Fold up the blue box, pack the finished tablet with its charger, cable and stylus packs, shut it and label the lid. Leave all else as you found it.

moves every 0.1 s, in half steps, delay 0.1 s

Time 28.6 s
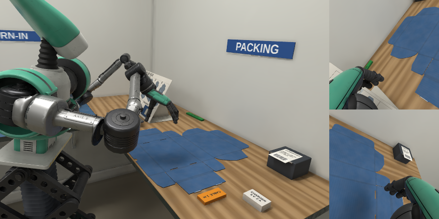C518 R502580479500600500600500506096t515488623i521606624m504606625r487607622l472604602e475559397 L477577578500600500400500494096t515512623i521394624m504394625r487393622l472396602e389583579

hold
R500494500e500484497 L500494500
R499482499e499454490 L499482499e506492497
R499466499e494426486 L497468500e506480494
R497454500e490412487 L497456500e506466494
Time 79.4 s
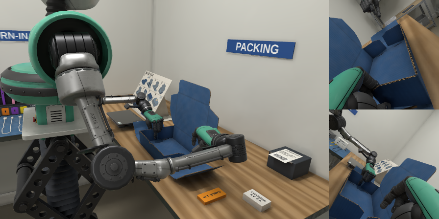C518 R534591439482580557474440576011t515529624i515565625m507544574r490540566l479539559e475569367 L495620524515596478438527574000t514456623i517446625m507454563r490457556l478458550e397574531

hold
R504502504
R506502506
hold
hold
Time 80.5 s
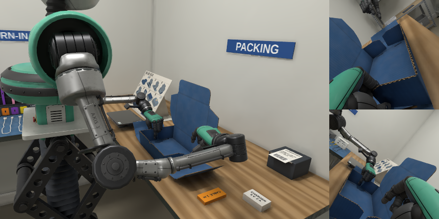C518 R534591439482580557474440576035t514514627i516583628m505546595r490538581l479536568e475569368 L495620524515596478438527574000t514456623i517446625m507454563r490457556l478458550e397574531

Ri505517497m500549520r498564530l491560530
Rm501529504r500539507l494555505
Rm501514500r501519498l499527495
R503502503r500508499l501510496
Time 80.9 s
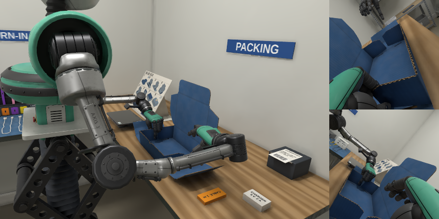C518 R534591439482580557474440576096t515489623i521606624m504601626r487600623l471597606e475569368 L495620524515596478438527574000t514456623i517446625m507454563r490457556l478458550e397574531

R504502499t500504501i500496501m500493500r500497499l501490504
R508500486t500510501i500490501m500489500r500489500l501492504
R514498474500502500500t500514501i500488501m500489500r500489500l500492503
R515498470t500513500i500488500m500489500r500489500l500493502
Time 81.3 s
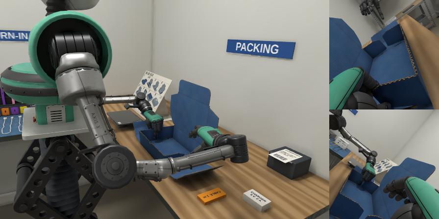C518 R535591437482580557474440576086t515495624i521598626m504596626r488597622l472593608e475569367 L495620525515596478438527574000t514456623i517446625m507454563r490457556l479458550e397574531

R515500470499502501500t499511500i500489500m500488500r500489500l500488501
R518504470t499512500i500489500m500488500r500489500l500486501
R520514466500502500500t500512500i500489500m500488500r500488500l500489500
R522526460t500510500i500489500m500488500r500488500l500489500
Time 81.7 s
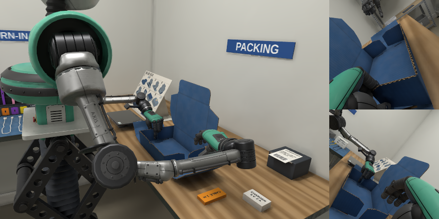C518 R538591430482580557475440576057t515511625i521583626m504582626r488583622l472578609e476568365 L495620524515596478438527574000t514456623i517446625m507454563r490457556l479458550e397574531

R521544459t500510500i500488500m500487500r500488500l500490500
R520562469t500510500i500487500m500489500r500488500l500495500
R511580483497500500500t500510500i500494500m500494500r500494500l500497500
R503592500t500504500i500495500m500497500r500496500
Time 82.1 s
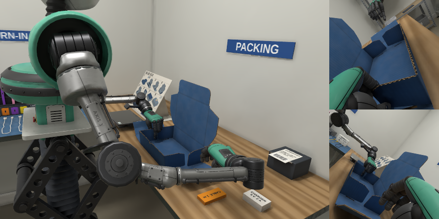C518 R542602422483580558476440576029t515523625i521568626m504567626r488568622l472568609e479567366 L495620524515596478438527574000t514456623i517446625m507454563r490457556l478458550e397574531

R493586521t500494500i500508500m500509500r500508500l500509500
R479558550t500491500i500509500m500511500r500510500l500511500
R469522568
R464484574i500504500
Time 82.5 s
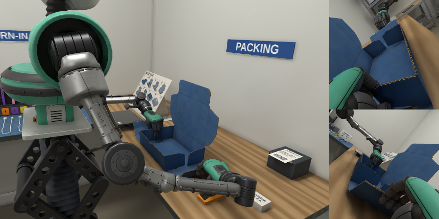C518 R539616428483580557476440576039t515520625i521574626m504573625r487575622l472577610e479569371 L495620524515596478438527574000t514456623i517446625m507454563r490457556l479458550e397574531

R462466575500500500500
R464470577501500501500
R465478575508500503500
R468476572521500507500i500502500
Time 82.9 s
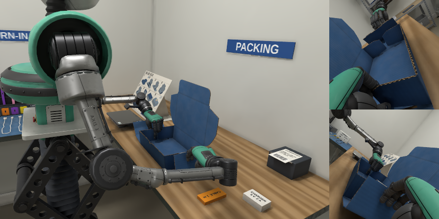C518 R531610443483580558476440576043t515518625i521574625m504577626r487577622l472578609e472573373 L495620524515596478438527574000t514456623i517446625m507454563r490457556l478458550e397574531

R469476565530500510500
R476480555534500511500i500503500
R480492548530500510500
R483506545
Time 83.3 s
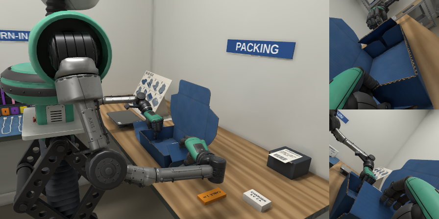C518 R525605455478565573480424562046t514516625i521578625m504577626r487577622l472578609e468577380 L495620524515596478438527574000t514456623i517446625m507454563r490457556l478458550e397574531

R486514542500498500500t501502500e500504514
R492516540484492496500i500499500
R494512534475490492500i500499500m500498499
R496506530467494490500
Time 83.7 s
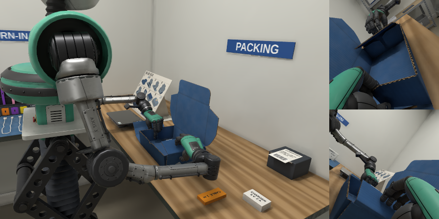C518 R522607463476567570477426563046t515517625i521577625m504578626r487577622l472578609e468578384 L495620524515596478438527573000t514456623i517446625m507454563r490457556l478458550e397574531

R496502521470498490500t501502499i500499500m500497499
hold
Rt500503500m500500501r500499500l500499500
Rt500508500i500497500r500495500l500495500
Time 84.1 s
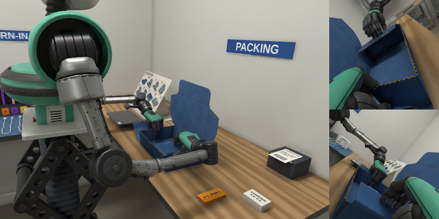C518 R522608466479578558472438573046t516515624i521576625m504576625r487577622l472578609e470577382 L495620524515596478438527574000t513456623i517446625m507454563r490457556l478458550e397574531

Rt500509499
R499504507493500499500i500497500m500499500
R496504513479500493500
R493504516467500487500
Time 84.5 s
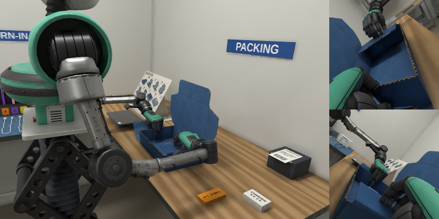C518 R521608466480581555472441576044t515516624i521574625m504576625r488572622l472574609e470577381 L495620524515596478438527574000t513456623i517446625m507454563r490457556l478458550e397574531

R493504516463500486500t500507500
R494510514465500487500t501505500i500501500
R493518513469502486500t501504500i500502500
R492526509473502485500t502508500i500500499
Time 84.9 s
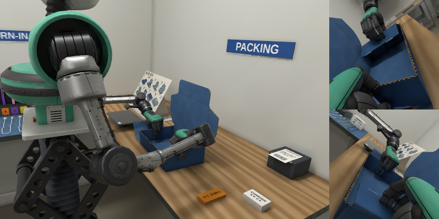C518 R521610467489594533467465588044t514516624i521574625m504575625r488572622l472574609e473575379 L495620524515596478438527574000t513456623i517446625m507454563r490457556l478458550e397574531

R493534504479502485500i500499500
R493538501483502486500t503509499
R494540500487502487500t502507499r500499499
R497538497490500487500t502507499i500498500r500498499
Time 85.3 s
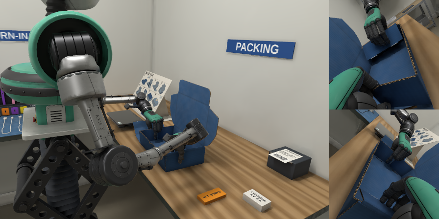C518 R520616466500598520465482592042t515518624i521574625m504575625r487572622l472574609e473574377 L495620524515596478438527574000t513456623i517446625m507454563r490457556l478458550e397574531

R500530494491494489500t502510499i500495499m500497499l501498500
R503524489493492490500t502510499i500494499m500496499r500499500
R504522484493490490500t501510499i500493499l500497500
R503520486491492492500t501510499i500492499m500496500r500498500
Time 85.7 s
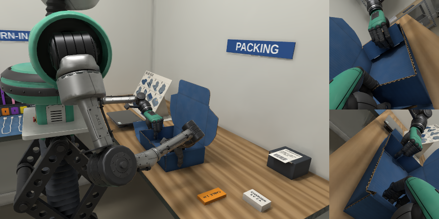C518 R520620465508598515461489591035t516523624i521573625m504574625r487572621l473572610e473574376 L495620525516596478438527573000t514456623i517446625m507454563r490457556l479458550e397574531

R503516489489496492500i500491499m500496500r500497500
R500514492486498492500t500507498i500490498m500496499 L497522500
R500514492483498492500t500507498i500490498m500496499r501497499
R500514492483500492500t500507498i500490498m500496499r501496499
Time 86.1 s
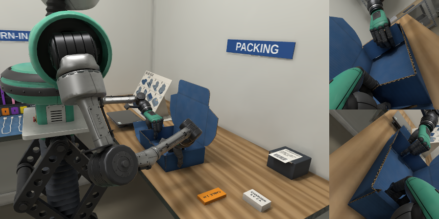C518 R520621464515598509458498591029t516528623i520572625m504572624r487570621l472570610e473574375 L495620525516596478438527573000t514456623i517446625m507454563r490457556l479458550e397574531

R501512493484500490500t501508498i500490498
R501512493484500490500t501508498i500489498m501496499r500497500
R501510490483500492500t501509498
R503510489491500494500t501509497i500489498m501496499r500497500
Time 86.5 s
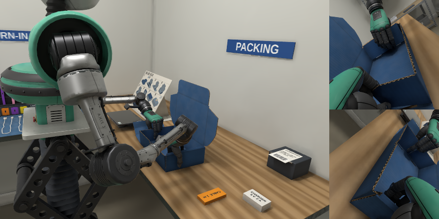C518 R520621464522598500458509590025t516530623i520570624m504570624r488568621l472570610e474573376 L495620525516596478438527573000t514456623i517446625m507454563r490457555l479458549e397574531

R503512489506500500500t501510497i500489498m500496499r500496499
R504512487520500506500t501514496i500485497m500493499l500496500
R504510487525500508500t502514496i500485497m500493499r500496499
R504510490521500507500t502515495i500484496m500492498
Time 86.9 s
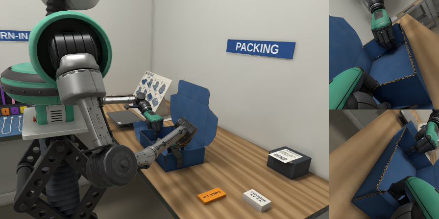C518 R520622463521597508458501591021t515532622i520569625m504569624r488567621l472568610e473573374 L495620525516596478438527573000t514456623i517446625m507454563r490457555l479458549e397574531

R504510493t503516495i500483496m500491498l501498500
Rt503517494i500482495m500491497r500495499
Rt504518494m500491497l500498500
Rt504519494i500481494m500490497r500495499
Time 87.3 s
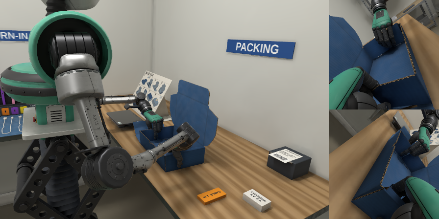C518 R520622463519597515458494590019t514534622i520567625m504567625r487566621l473566610e471573372 L495620525516596478438527573000t514456623i518446625m507454564r490457555l479458549e397574531

Rt504520493r501494499
R503508497493500499500t504522492i500480493m501490496l500498500
R503508497483500494500t504523491i500479493m501489496r501494498
R503508497473500490500
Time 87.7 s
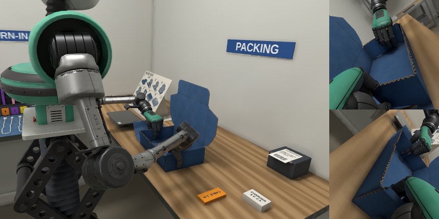C518 R520622463520597512457497590017t515534622i520566625m504566625r488565621l472563610e471573372 L495620525516596478437527573000t514456623i518446625m507454564r490457555l479458549e397574531

R501508496467500487500t504525490i500478492m500489496r500494498
hold
R503506494501502501500t504526489i500478492m500490496l500499500
R504506493520502511500t504527488r500496499
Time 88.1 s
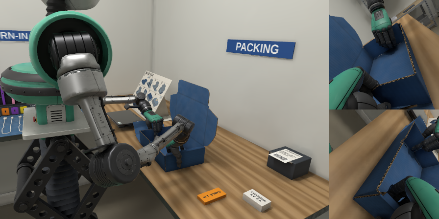C518 R520622463527596498458514590014t515535623i520564625m504563624r488562620l472563610e475573374 L495620525516596477437527573000t514456623i518446626m507454564r490457555l479458549e397574531

R504506493528500514500
R503506494524500513500t505529487i499477491m501488496l500499500
hold
R501506499r501494498l501498500
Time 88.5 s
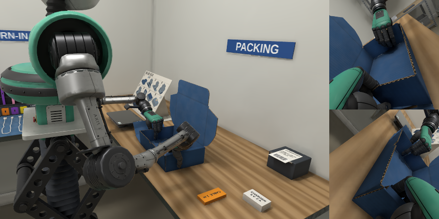C518 R521622462519597514457495590012t515536622i521563625m504563625r487562621l472562610e472573372 L495620525516596478437527573000t514456623i518446625m507454564r490457555l479458549e397574531

R501506499501500501500
Rl501497499
hold
R501506499493502499500
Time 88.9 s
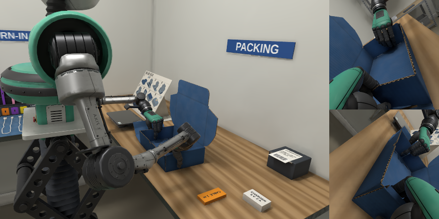C518 R521622462519597515457494590012t515536622i521562625m504562625r488562621l472560609e472573371 L495620525516596478437527573000t514456623i518446626m507454564r490457555l479458549e397574531

R500506500482502493500
R500506500474500489500
R500506500470500487500
hold
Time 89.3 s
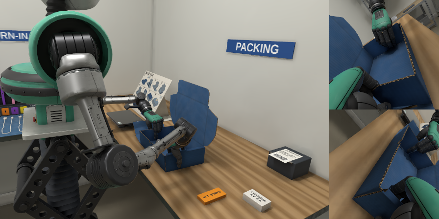C518 R521622462525597503457508590011t516536622i521562625m504561625r488560620l473559609e474572373 L495620525516596478437527573000t514456623i518446626m507454564r490457555l479458549e397574531

R501506496503502503500
R503506494520500511500
R503506494527500515500
R501504496524500513500
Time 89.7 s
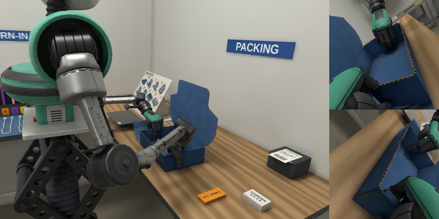C518 R521622462523597507457504590010t516536623i520561625m504561624r488560620l473558609e474572373 L495620525516596478437527573000t514456623i518446626m507454564r490457555l479458549e397574531

R501504499513502507500
hold
hold
L494518503t503482493i502519492
L494516506t500498499i500502499m500501500l500500501
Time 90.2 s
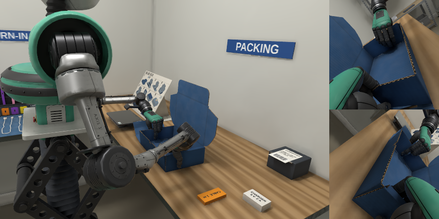C518 R521622462520597514457495590009t515536622i521560625m504561624r488561620l473560609e472572371 L495620525516596478437527573000t514456623i518446626m507454564r490457555l479458549e397574531

Lt500501500i499499500m500499500l500500501
L496512501t500502500m500500499l499500500
L492478500t500503500i500500499m500500499l500499500e494500500
Rt505527488m500490495r500496499l500498500 L494442497501502504500t500503500i500500499l501500500
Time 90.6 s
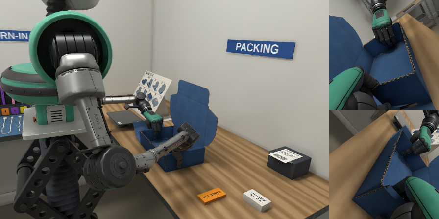C518 R521622462520597514457495590009t515536622i521560625m504561624r488560620l473560609e472572371 L495620526516596478438527573000t514457623i517442626m507453564r490457555l479459549e396574531

L513420484507502504500t500509500i499494499m500502503r500501502l501502502
L535424467513504507500t501513501i498488500m499501506r500502506l500502504
L555440453517506511500i498491500m499502508r500501504l500502507
L568454446520506514500t501507500m499503505r500502506l500501506
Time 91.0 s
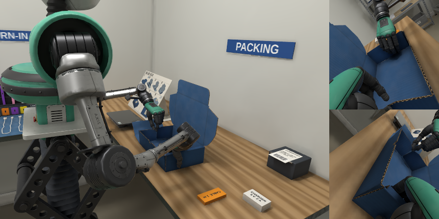C518 R521622463520597514457495590009t515536622i521559624m504560624r488560621l473560609e472572371 L497607523513598483438521576005t514466624i516437625m507455566r490458558l479460551e398573533

L570460443520504514500m500501504r500501505
L570460440521504513500t500502500r500502503
L569460439521504513500m500500502r500500502l500500502
L568462440520504511500m500500502
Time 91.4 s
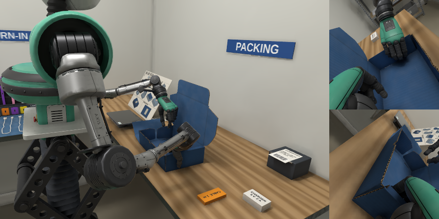C518 R521622463519597514457495590009t515536622i521559624m504560624r488560621l473560609e472572371 L510598511502600497440504580014t515473624i515432625m506457573r490460565l479461557e417569533

L544476462513504507500
L517490486l500500501
Rt506526489i499481492 L500500500
hold
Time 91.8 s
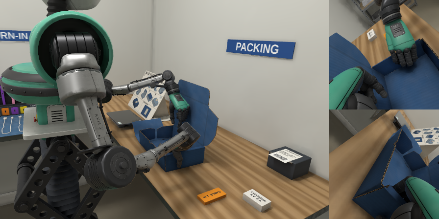C518 R521622463519597514457495590008t515537622i521559624m504560624r488560621l473560609e472572371 L520593503496600507442492581015t515474624i515432625m506457574r490460566l478461559e431564530

hold
hold
Lt505498500i499496501m500500501
Lt528485497i500479500m499499515r500501507l501500501
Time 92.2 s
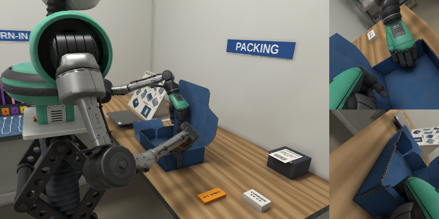C518 R521622463519597514457495590008t515537623i519559624m504560624r488560621l473559609e472572371 L519593504497600506442493581015t515474624i515432625m506457574r490460566l478461559e430564530

Lt547466485i503451491m497470546r498493532l500501513
Lt545449469i508438478m496417543r493453553l492478540
Lt520442458i510450474m499399512r491408533l482436537
Lt494453462i508475481m501426484r492410501l479423513
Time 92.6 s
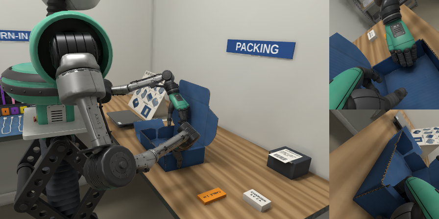C518 R521622463519597514457495590008t515537623i518559624m504560624r488560621l473559609e472572371 L519593504497600506442493581023t562443611i518384618m503425623r488451602l479460578e430564530

Lt486473479i505491491r500446481l487443488
Rt505525489i502481491l501498499 Lt490490494i502504503m501494495l494478488
Lt499505507i499545520m500525515r502506504l500495496
Lt498517517i495588503m500580513r503554518l503521512
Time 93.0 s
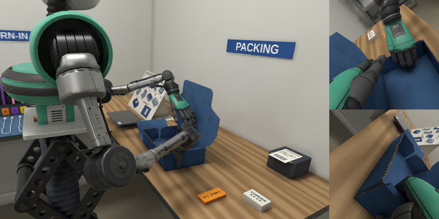C518 R521622463519597514457495590007t516537622i520560625m504560624r488559621l473558609e472572371 L519593504497600506442493581026t558397574i527360600m504352607r482361603l459383591e430564530

R497504497501500501500t503524489i497483492m501492496r500497500l500499499 Lt489528522i494587460m501603472r506595491l513564507
Lt476529519i496550445m501575444r507586451l518577474
Lt482520511i499511463m501528450r503545443l513552452
Rt503524490i498482492r500496499 Lt490510504m500503479r501508467
